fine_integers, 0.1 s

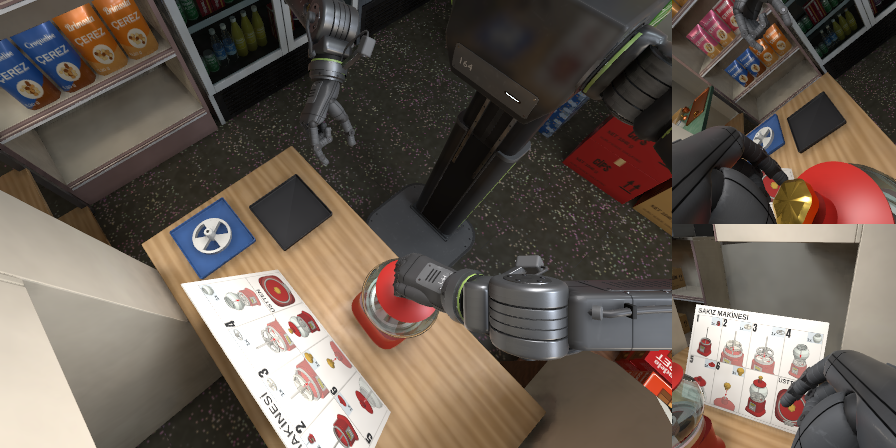R 458 -73 1194, -2 65 -76, 100 3 0, 33, tips 13 8 105, 13 71 106, 5 37 63, -9 34 56, -18 33 50. L 515 189 1166, 0 1 -100, -18 98 1, 29, tips 13 -10 105, 12 -68 106, 5 -36 62, -9 -34 55, -18 -33 48. Base. Camera 682 199 1667, -25 -31 -92, -77 64 -1
45778,-7327,119413,-17881,-18359,-6566,3333,1287,782,10458,1288,7079,10564,507,3671,6279,-857,3420,5565,-1763,3272,4973,51480,18895,116564,-2845,31265,230,2915,1278,-1040,10465,1246,-6786,10563,548,-3643,6175,-867,-3392,5475,-1827,-3271,4819,0,0,0

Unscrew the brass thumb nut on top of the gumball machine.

45764,-7361,119418,-17872,-18361,-6573,3371,1295,700,10459,1291,7099,10564,509,3669,6264,-862,3425,5573,-1815,3262,4936,51368,18731,116680,-1344,31443,-58,2861,1279,-1134,10465,1245,-6782,10565,549,-3648,6181,-873,-3368,5486,-1721,-3264,4851,-1,15,1
